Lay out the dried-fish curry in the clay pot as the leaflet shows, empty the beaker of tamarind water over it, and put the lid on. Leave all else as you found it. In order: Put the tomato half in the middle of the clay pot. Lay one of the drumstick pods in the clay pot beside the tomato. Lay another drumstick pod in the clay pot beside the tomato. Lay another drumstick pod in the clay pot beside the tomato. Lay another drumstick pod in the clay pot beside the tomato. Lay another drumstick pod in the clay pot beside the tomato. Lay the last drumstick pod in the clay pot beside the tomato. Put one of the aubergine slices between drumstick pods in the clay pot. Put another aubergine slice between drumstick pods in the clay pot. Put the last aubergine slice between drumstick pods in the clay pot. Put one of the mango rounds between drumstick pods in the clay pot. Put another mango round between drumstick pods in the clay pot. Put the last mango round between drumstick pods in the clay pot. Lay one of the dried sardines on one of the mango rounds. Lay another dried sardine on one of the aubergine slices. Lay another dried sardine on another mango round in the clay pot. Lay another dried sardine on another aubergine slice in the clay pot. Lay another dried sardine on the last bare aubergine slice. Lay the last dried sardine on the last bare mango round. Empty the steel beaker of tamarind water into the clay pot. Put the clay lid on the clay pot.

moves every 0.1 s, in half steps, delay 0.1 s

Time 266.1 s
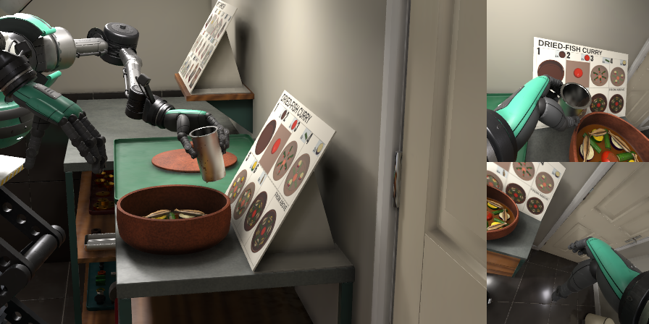C515 R427584550500600500600500491096t515488623i521606624m504606625r487607622l472604602e318540542 L480607664537560429407521470049t517486625i520423626m503422625r488426621l472416609e416561766

L489540631484474528500
L490540621487480521500
L492538605492490510500
L494536587497496503500
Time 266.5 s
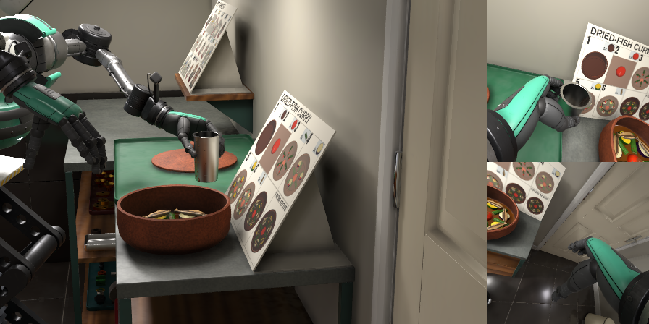C515 R427584550500600500600500491096t515488623i521606624m504606625r487607622l472604602e318540542 L478616692538559429412501453049t517486625i520423626m503422625r488426621l472416609e390564780

L496540562
L497544539
L498540518
L499532508t501471493i500517497m501510498r500503500l500501500
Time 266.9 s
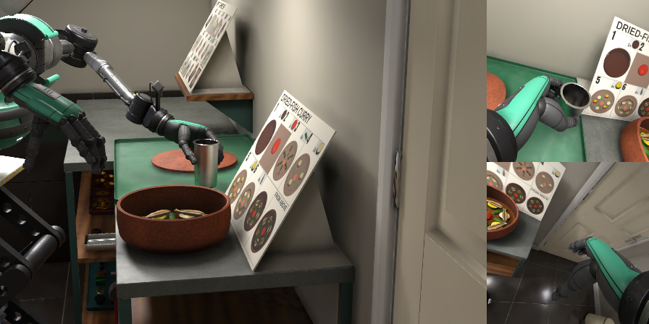C515 R427584549500600500600500491096t515488623i521606624m504606625r487607622l472604602e318540542 L477623702538559429412500453049t517486625i520423626m503422625r488426621l472416609e384565782

L500518500t500490499i500506500m500503500r500501500l500501500
Lt500501500i500499500m500499500r500499500l500499500
Lt500501500i500499500l500497500
Lt500501500i500498500m500498500r500498500l500498500
